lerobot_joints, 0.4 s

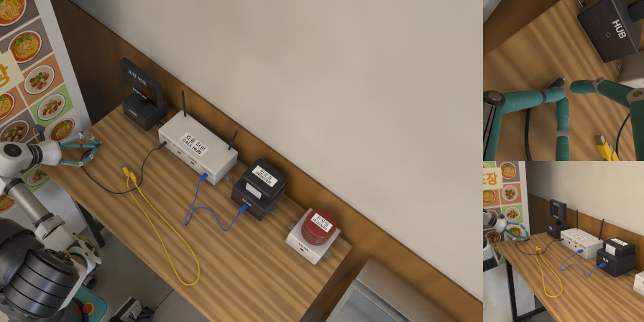R joints 18 -11 -74 87 -43 -102 143, 489 150 30, 77 -27 -57, -1 -91 41, 7, tips 0 -5 198, 15 7 200, -8 3 200. Torso joints 367. Base. Camera -18 -569 1335, 48 18 -86, 49 -86 10
{"j1.pos": 18.1, "j2.pos": -11.2, "j3.pos": -74.3, "j4.pos": 86.9, "j5.pos": -43.4, "j6.pos": -101.6, "j7.pos": 143.4, "grip.pos": 4, "thumb_x.pos": 0.0, "thumb_y.pos": -4.8, "thumb_z.pos": 198.4, "index_x.pos": 15.3, "index_y.pos": 7.0, "index_z.pos": 199.8, "middle_x.pos": -7.8, "middle_y.pos": 3.2, "middle_z.pos": 199.6, "t1.pos": 366.6, "forward.pos": 0.0, "left.pos": 0.0, "turn_left.pos": 0.0}

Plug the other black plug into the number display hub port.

{"j1.pos": 18.5, "j2.pos": -11.0, "j3.pos": -74.0, "j4.pos": 87.1, "j5.pos": -42.6, "j6.pos": -100.9, "j7.pos": 142.5, "grip.pos": 11, "thumb_x.pos": 0.0, "thumb_y.pos": -17.2, "thumb_z.pos": 199.4, "index_x.pos": 15.3, "index_y.pos": 8.4, "index_z.pos": 199.9, "middle_x.pos": -15.0, "middle_y.pos": 8.6, "middle_z.pos": 199.7, "t1.pos": 366.6, "forward.pos": 0.0, "left.pos": -0.1, "turn_left.pos": 0.0}
